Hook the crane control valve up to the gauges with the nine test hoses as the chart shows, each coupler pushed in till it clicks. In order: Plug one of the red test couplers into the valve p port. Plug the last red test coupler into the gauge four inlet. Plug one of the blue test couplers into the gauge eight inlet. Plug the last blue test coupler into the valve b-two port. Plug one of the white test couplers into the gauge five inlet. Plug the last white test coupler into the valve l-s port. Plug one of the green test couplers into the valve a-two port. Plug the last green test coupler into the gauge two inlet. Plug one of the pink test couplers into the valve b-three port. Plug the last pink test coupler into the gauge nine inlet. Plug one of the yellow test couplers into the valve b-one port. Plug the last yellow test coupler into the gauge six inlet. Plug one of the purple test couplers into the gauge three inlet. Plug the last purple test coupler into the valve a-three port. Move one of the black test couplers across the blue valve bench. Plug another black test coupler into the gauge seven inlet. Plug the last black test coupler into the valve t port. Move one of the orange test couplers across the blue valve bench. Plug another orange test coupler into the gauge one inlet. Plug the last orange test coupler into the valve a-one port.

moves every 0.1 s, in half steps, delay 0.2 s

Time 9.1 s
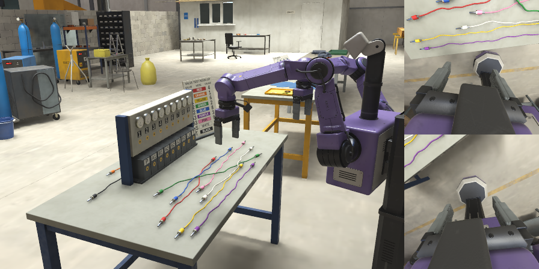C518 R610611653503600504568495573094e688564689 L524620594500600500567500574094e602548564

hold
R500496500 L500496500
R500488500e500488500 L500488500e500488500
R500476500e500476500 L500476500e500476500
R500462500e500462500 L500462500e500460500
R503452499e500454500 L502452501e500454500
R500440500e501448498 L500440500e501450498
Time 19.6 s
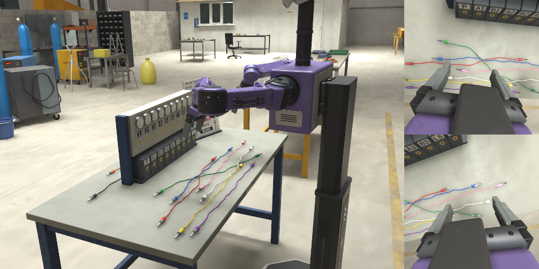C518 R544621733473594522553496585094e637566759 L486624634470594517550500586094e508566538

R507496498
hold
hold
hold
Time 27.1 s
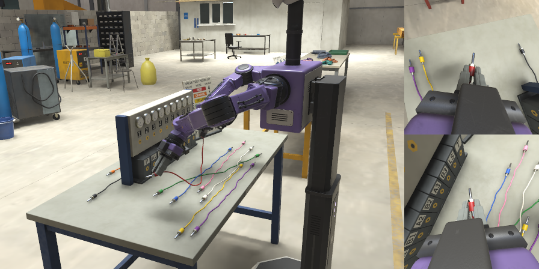C518 R496642700494577564599497513015e555572722 L450645579448576462440500580014e513572528

R450462471500454500500 L490460608500552500500
R451470470500452500500 L498470611502552501500e472496527
R452476468500452500500 L501476614502552501500
R450478467500452500500 L504480613502552501500
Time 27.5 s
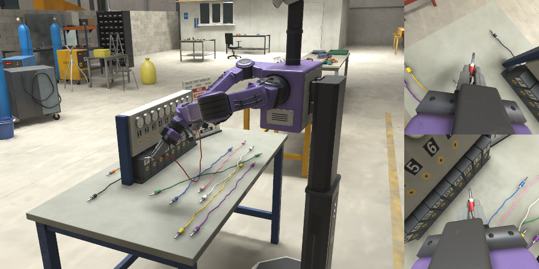C518 R487633694476577559591496542015e555566723 L448635598439576480469501595014e510569532

R450478467499452502500e502510507 L503480614500552500500
R447480468499452502500 L502484612500552500500
R447484470499452502500 L500496609500552500500
R447494477500458500500 L495534593502546501500
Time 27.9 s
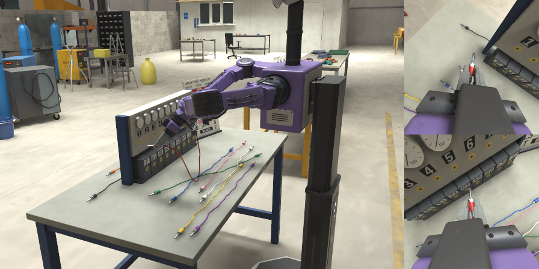C518 R477628688459577549574496567015e555565724 L449630620435576501501500600014e504568538

R447504483500464500500 L492580571503540499500
R452516493500474500500e499514497 L489620541503530499500e482542530
R458524501499480502500e496528499 L488640519503522499500e487552527
R460528508499488502500e496532492 L487642508500514500500e485554533
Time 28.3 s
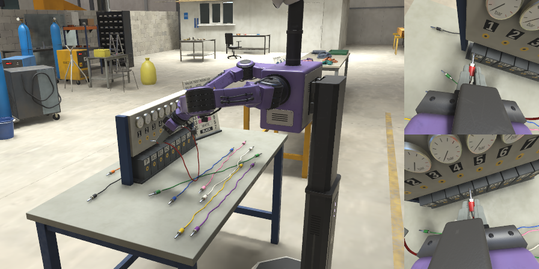C518 R468627683447577537553496585015e556568724 L449635638438576519530501595014e499568546

R460532512498492499500 L483632507500508500500e485554541
R466530514 L483604507
R473522512 L484576505
R485514508 L491540501
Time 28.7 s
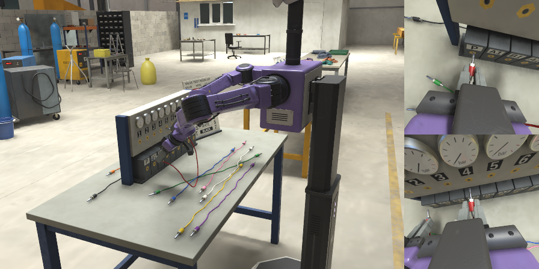C518 R460631683444577531545496589015e555573723 L447659642441576526541500591014e496578553

L499518497
hold
L501500498
L500500500
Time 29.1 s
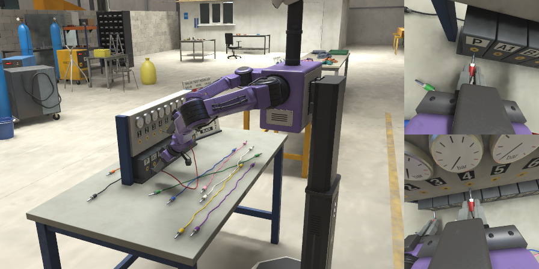C518 R456635685444577530544497590015e554576721 L445669643441576527541500591014e494582557

hold
hold
hold
hold
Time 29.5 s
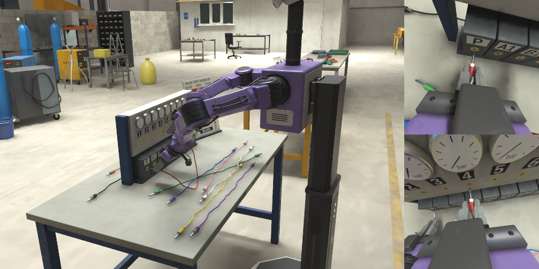C518 R456635685444577531544497590015e554576721 L445669642441576526541500591014e494582557

hold
hold
R495498503 L493500502
R489498507501500503500 L488502505
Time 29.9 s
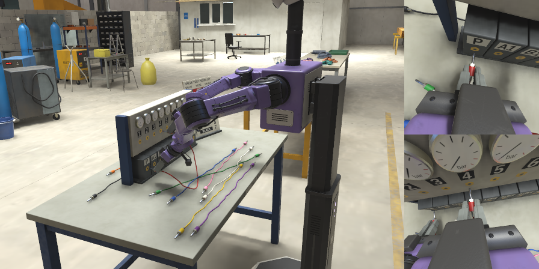C518 R456635685444577531544497590015e554576721 L445669642441576526541500591014e494582557

R485498508 L483502507
R484500510 L482500509
R485500508 L482500509
R487500508 L486498506
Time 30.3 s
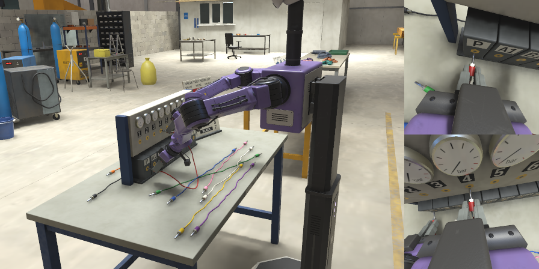C518 R455634686443576531544497590015e554576721 L443670643441576526541500591014e494582558

R491500503 L491500503
hold
hold
hold
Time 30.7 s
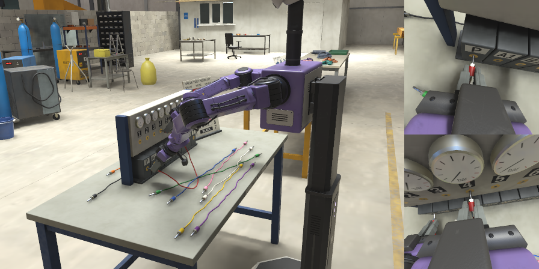C518 R452634687443576531544497590015e553576719 L440670644441577527541500591014e493582559

R498498499 L484498505
R497498501 L469498511
R495500503 L462498515
R493500502 L462498513
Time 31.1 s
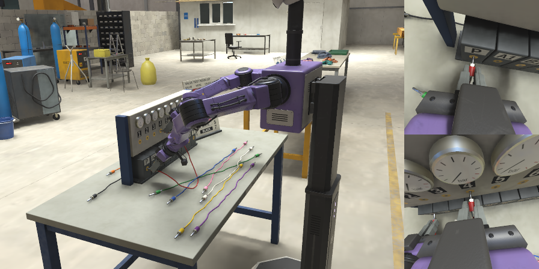C518 R452634687443576531544497590015e553577719 L440670645441577527541500591014e493582560

R491500503 L465498512
R488500505 L472500508
R480500508
R473500512
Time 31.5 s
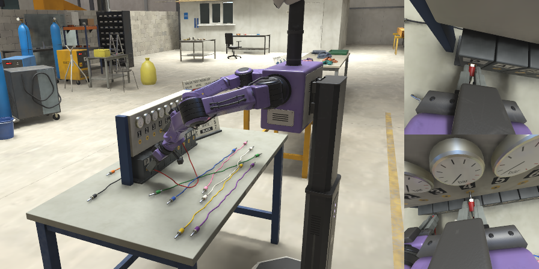C518 R451634687444576531544497590015e553577718 L435670647443578526541500591014e492582563

R465502516 L487500502
R466502514 L491500501
R468500515 L494500500
R473500512
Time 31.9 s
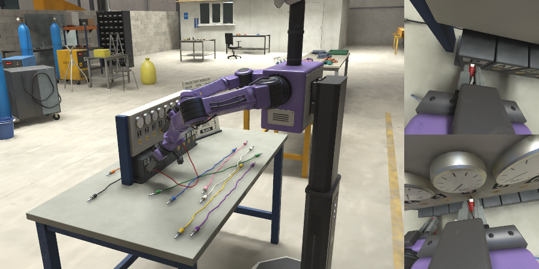C518 R449634689444577531544496590015e552577717 L435670647442577526541500591014e492582564

L496500501
hold
R490500505
R495500503 L496500499
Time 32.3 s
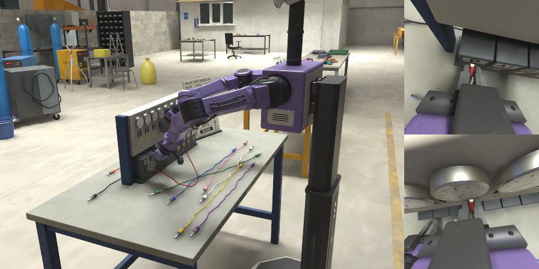C518 R447634689445577531544496590015e552578715 L435670647441577526541500591014e492582563

R502500501 L499500497e502504494
R505500497 L501500496e506508489
Le504508493
L501500496
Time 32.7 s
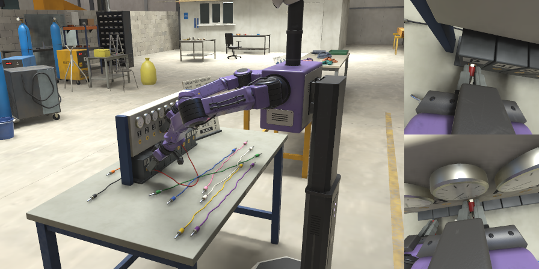C518 R447634690443576531544497590015e552577716 L435669647441577527541500591014e492582563

hold
hold
R505500497499500497514 L501500496500498500515
L501500496500498500514
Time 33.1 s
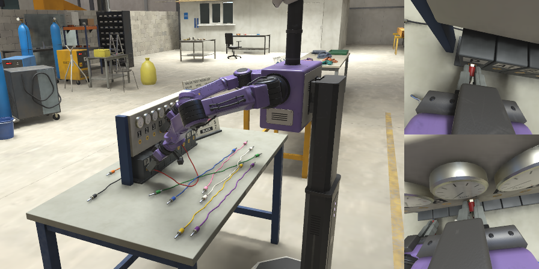C518 R447634690443576531544497590015e552577716 L435670647441576527541500591014e493583562

R505498497
R502498501500500500500 L502500501
R509492497 L509490497
R524478491e506490521 L522474490
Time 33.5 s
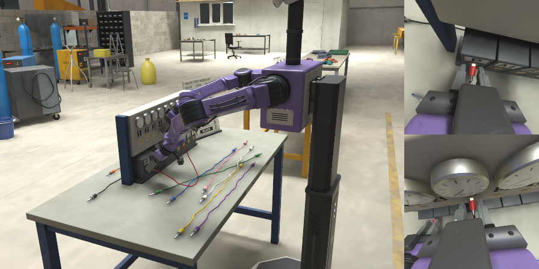C518 R447634689444577531544497590029e552577716 L436669646441576526540500591028e493583562

R544460481 L540442481
R566446473500502500500 L555410474500498500500
R574448471500506500500 L557378474500494500500
R573470477500512500500 L547360479500490500500
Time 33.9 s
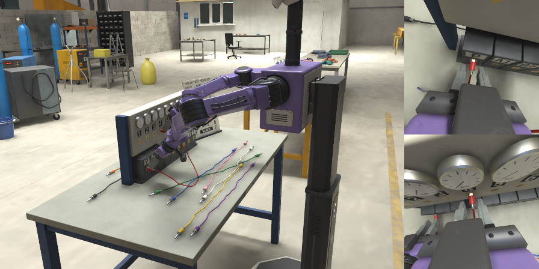C518 R452630687443576531544497590029e553575720 L440663644441576526540500591028e494581558

R576496493501522498514 L538360479498480499514
R592518515499536496500 L537374470499466497500
R607530539497552495500e515488526 L539416456497452495500
R618540559496564494500e517496531 L543472445498440493500e499488504
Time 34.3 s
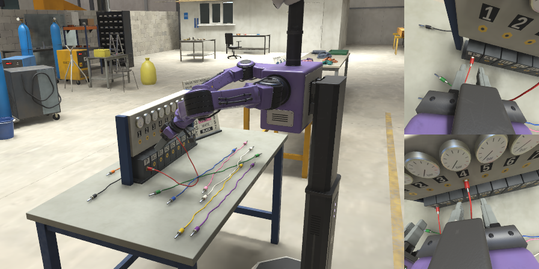C518 R466625684446576536552497585043e556568725 L448639639439576521533500594041e498571548

R622544573496570494500e521502534 L541518438498434493500
R621548581494572494500 L540542435499432491500
R618546584494574494500 L535546436501432492500
R618546584494574494500 L538546434501432492500
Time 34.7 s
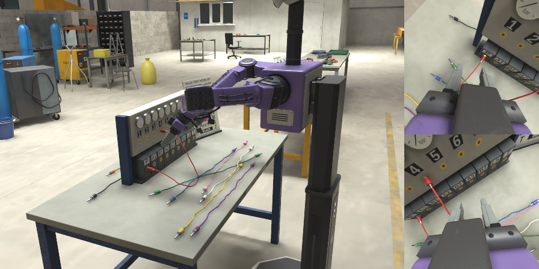C518 R487632695465579550580497560043e559566730 L455634629438579499497499600042e498567547

R618546582493574496500 L538548434501430492500
R617550582493572496500e547528555 L538550434502430492500
R615560581492574498500e556542556 L535560436502432492500
R609574579492574498500e561556553 L533574437504432493500
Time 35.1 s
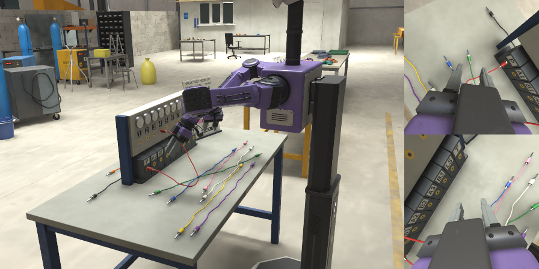C518 R509640710491582556598497519043e565568739 L461643616448582475456500590042e497568549

R600588574492572499500 L529588442504434493500
R590600567492568499500 L525598447506438496500
R575596556494556500500 L520592456506448496500
R556578541496542501500 L516574469505460497500
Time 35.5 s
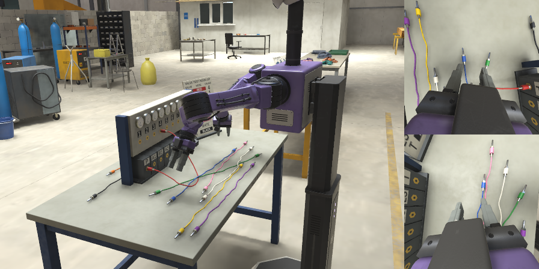C518 R528654725516585550597497475043e576577749 L467657603466585459423500563042e496574550

R534548524497526501500 L508548482505476497500
R516524509 L505524491503488499500
hold
hold
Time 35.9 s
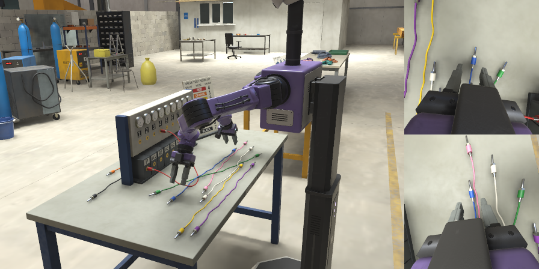C518 R538667732527586542587496452043e585586753 L470669597478586455410500544042e496580551

R500500500500500500500
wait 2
R503510511505498497491 L492512493495502503492e500514506
R505524523513496494500 L485524482487502506500e494516519
R509540537520494490500 L478540472480504510500e490522530
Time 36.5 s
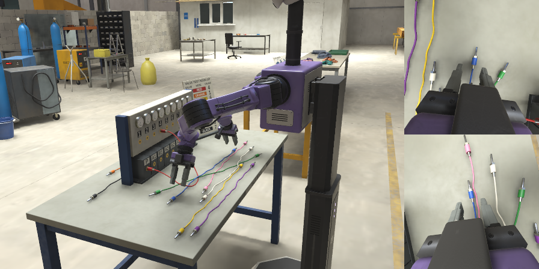C518 R539667732528587542587496451043e585587753 L470670597478586455410500543042e497581551

R507548542525494489500 L472548468475504511500e488524538
R505548535520494492500 L478548476480504508500
R504542520512496495486 L488542486489502507500
R502526507 L497524495
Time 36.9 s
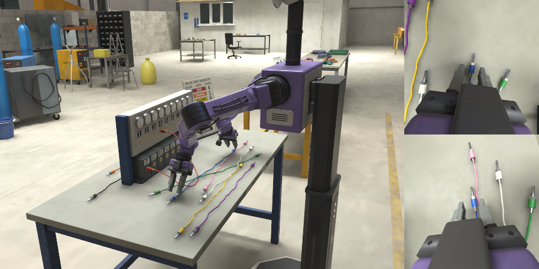C518 R540674738531579553588497453034e582589750 L465677592473579445411500545034e495584555

L501512498499500502500
R497502501
R496500501
R496504501 L500504500
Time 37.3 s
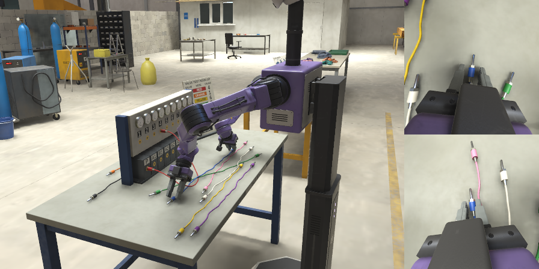C518 R540679740532577556589497454020e580592748 L464681591471576443411500545034e495587559

R498508499 L500508500
L500508500
hold
hold
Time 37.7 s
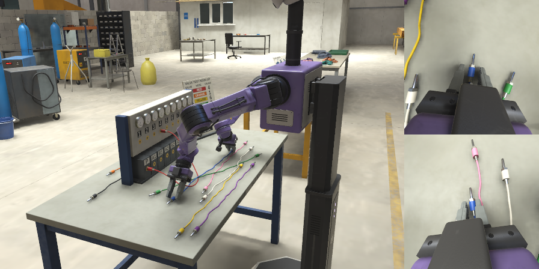C518 R539679740531577556589497454020e580592748 L464682591471576443411500545034e495588559

R500500500500500500480 L502500501500500500466
hold
hold
L500500500
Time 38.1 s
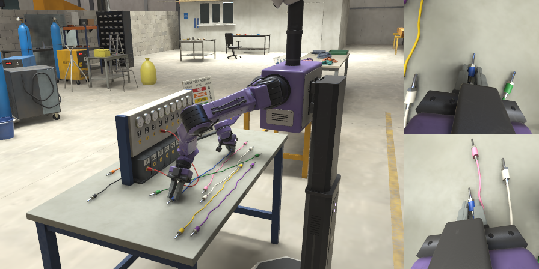C518 R539680740531577556589497454015e580592748 L464682591471576442411500545015e495588559

hold
hold
R499478497500494500500 L501478504500506500500
R495452496500488500500 L503450511500512500500
R480416496500474500500e506444521 L502416534500524500500
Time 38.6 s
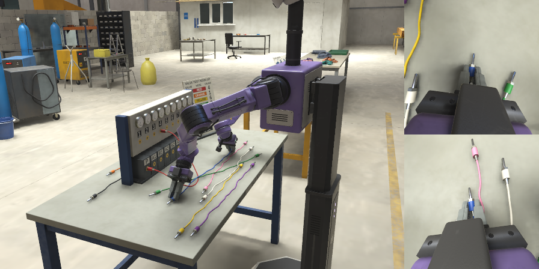C518 R539680740531577556589497454015e580592747 L464682591471576442411500545015e495588559

R468396496500464500500e506432521 L502396558500534500500
R453388502500454500500 L498386584500544500500
R443392509501450498500 L495388599498548499500
R435396513501448498500 L494394611498550499500e484450537
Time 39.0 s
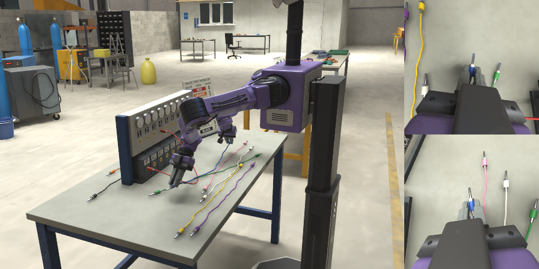C518 R535665739521577560596497471015e581584751 L465667599462577449419499559015e494581557

R433400512501446498500e508456507 L494398616498552499500e487454542
R436406509502446501500e525444514 L497406619499552502500
R439416508502446501500e525452512 L503416623499552502500
R442428504499446502500 L509430629502552501500
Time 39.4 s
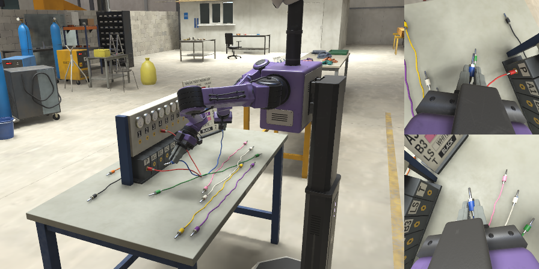C518 R524648740503577564600496499015e583571753 L464650617449577461439500579015e491571563

R444442503500448500500 L513442635500552500500
R448454500500446500500 L516456640500552500500
R448466498500446500500 L520468645500552500500e496494578
R451474497499446502500 L524476648503552499500e499504575
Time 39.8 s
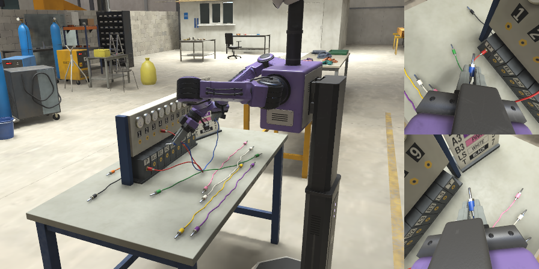C518 R512633741479577561593496537015e588564756 L466635644438576481472500596015e489564574

R451476497499446502500 L527478652503552499500e503510581
R451478497499446502500 L527480652502552501500e506508578
R449480496500448500500 L526488647502552501500e510514575
R446488497500450500500 L522524629502550501500e509532562
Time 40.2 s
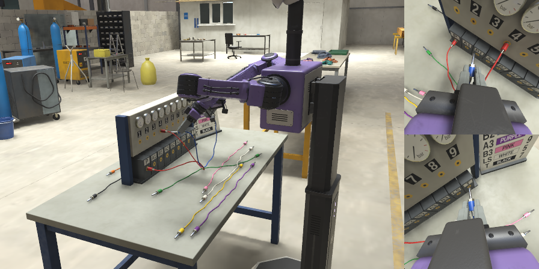C518 R504629740462576552578496562015e594563758 L470631668436576499499501600015e489563589

R445500501500456500500 L512568605503544499500e509556551
R449514502500466500500 L500612565503532499500e509580532
R455522504498478499500 L491638533503522499500e509588518
R458530507498486499500 L484648510502514501500e511588510
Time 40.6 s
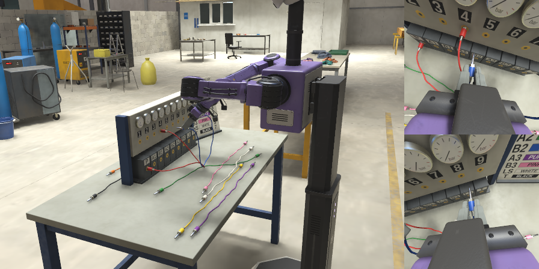C518 R493627739447576536552496585015e596564759 L475637695439576520532501595015e491568602

R459534510 L480644504502508501500e517588507
R463530511499496502500 L480614504500504500500
R472522510 L482580503500502500500
R485514508 L487544500
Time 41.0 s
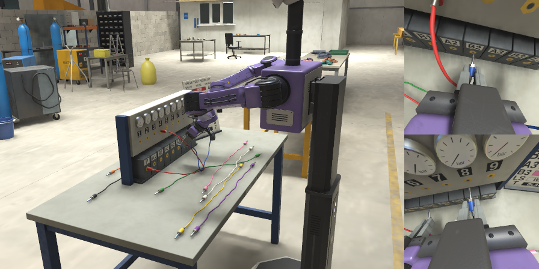C518 R485632741444577531545496589015e593567758 L472662698441576526540500592015e493584606

hold
hold
R501498498 L501500496
hold
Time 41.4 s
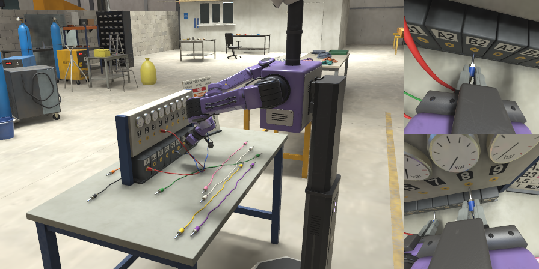C518 R482635742443577531544497590015e590569757 L470669699441576526541500591015e495590607

hold
hold
hold
hold
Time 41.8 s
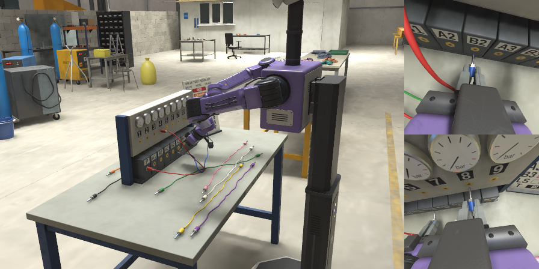C518 R482634742443577531545497589015e590569757 L470669699441576526541500591015e495590607

hold
R492500504 L493500502
R487500506 L487500506
R482500509 L484500510
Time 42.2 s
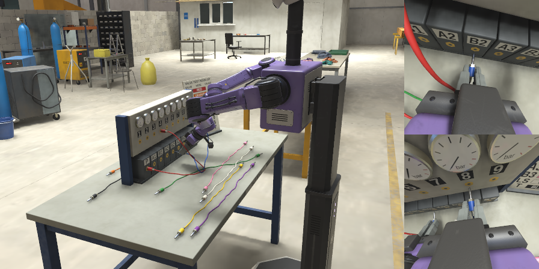C518 R482634742443576531545497589015e590569757 L470669699441576526541500591015e495590607

R483498507 L484500510
R483498507 L485500508
R486500506 L487500506
R490500505 L489500503
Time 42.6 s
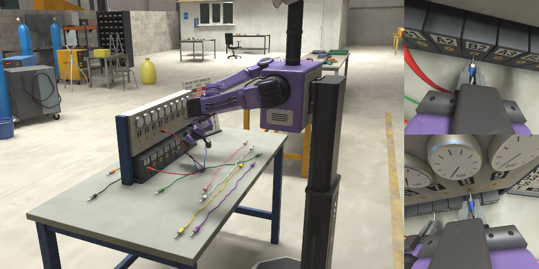C518 R479634743443577531545497589015e588569756 L467670700441576526541500591015e496590608

R495500503502500501500
hold
hold
R497500501 L486502506
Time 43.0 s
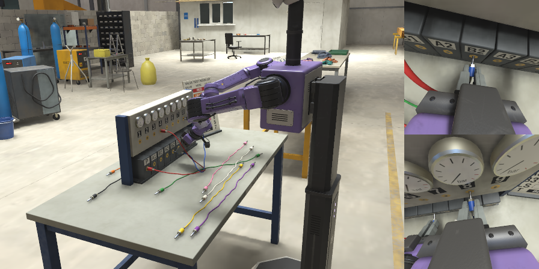C518 R477634744443576531544497590015e587569756 L466669701441576526541500591015e496591608

R495500503 L471502512
R492500504 L463502516
L463500516
R490500505 L466500514
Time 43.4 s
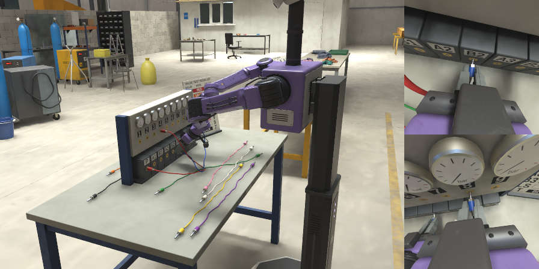C518 R477634744444577531544496590015e586569755 L464670702441577526541500591015e497591609

R486500506 L471500512
R478500510
R473500512
R468502515 L488500505
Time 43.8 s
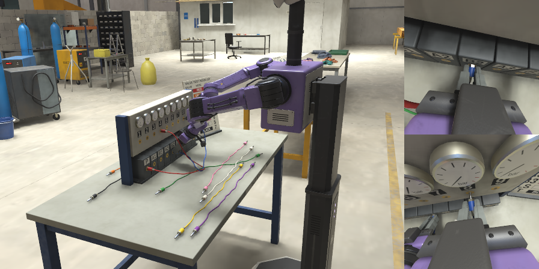C518 R476634744444577531544496589015e586569755 L461670703442577526541500591015e498591611

R465502516 L493500502
R465502516 L496500501
R475502513 L498500499
R482500509
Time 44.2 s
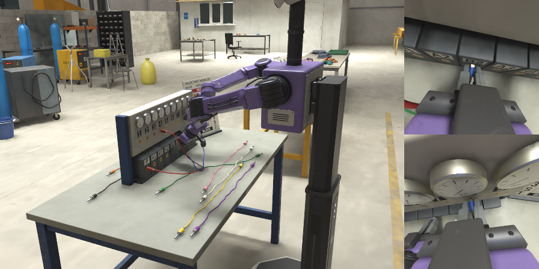C518 R473634746444577531544497590015e583569754 L461669703441577526541500591015e497591611

hold
R489500507
R494500504e506510506 L500502500
R499500502e511508506 L503502499
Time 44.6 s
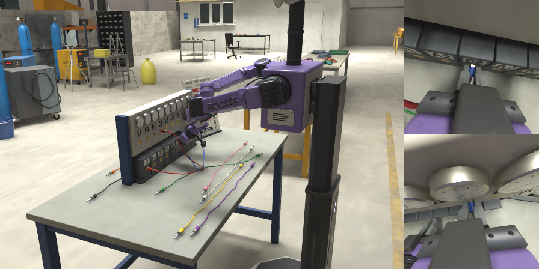C518 R472634746445578531545496589015e582569753 L461669703441576526541500591015e497591611

R504500499 L505502497
hold
R503500497
hold
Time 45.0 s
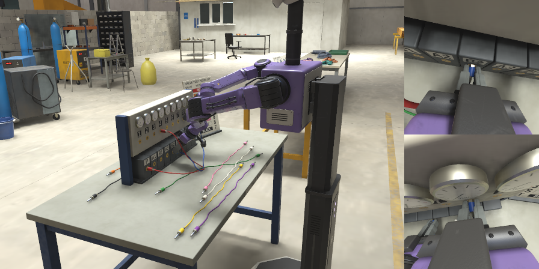C518 R472634746444577531544496590015e583570754 L461669703441576527541500591015e497591610

R504500499 L505502497
hold
R504500499500500500515 L505502497499500497515
R505500497501500498514 L505502497499500497514
R503498499
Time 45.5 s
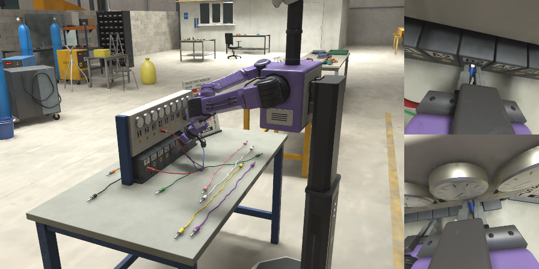C518 R472634746443576531544497590017e584570754 L461669703440576527541500591015e497591610

R499498497 Le500506494
R501496498 L501498498
R513486492 L513484492
R532468485 L528462486
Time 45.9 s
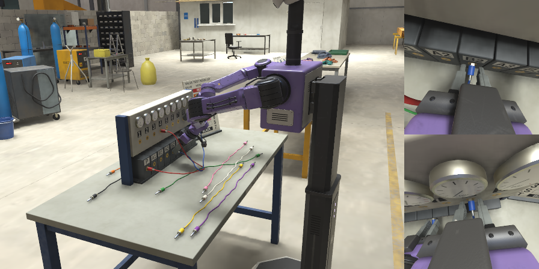C518 R473634746444576531544496590029e584570754 L462670703441576526541500591029e497591610

R554452475500502500500 L547428479500498500500
R570444472500504500500 L557402474500496500500
R571458475500508500500 L552376477500492500500e479426474
R567482480498512499514 L541364477500488500514
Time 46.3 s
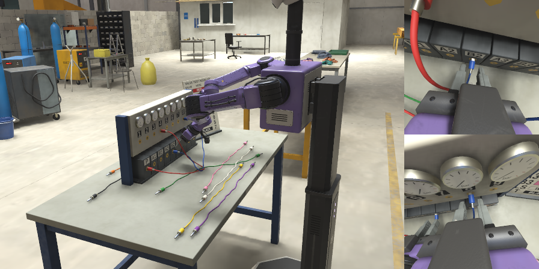C518 R479628743444576532545496589029e588567756 L467661700441576526540500591029e495587607

R573506483499524497500 L534364465498478499500
R585520485499536497500e521496507 L535380442499468497500
R597530487497550495500e510500503 L540430408497454495500
R604534489497560495500e500502500 L543482379498446493500
